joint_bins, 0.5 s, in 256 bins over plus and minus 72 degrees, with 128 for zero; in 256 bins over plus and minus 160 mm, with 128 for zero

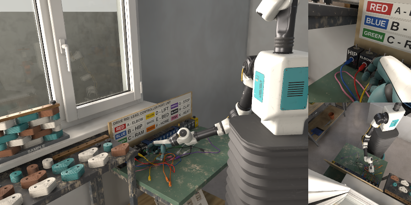R joints -1 23 69 -106 10 162, 508 -301 60, 48 35 -81, 84 -46 30, 25, tips 16 19 106, 16 75 108, 7 44 74, -10 41 66, -21 39 60. Torso joints 385. Base. Camera 469 944 783, 1 -95 -30, -100 0 -4

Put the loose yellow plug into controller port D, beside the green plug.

139 128 128 103 157 132 68 128 128 128 128 128 128 128 128 128 128 128 128 128 128 128 128 128 128 128
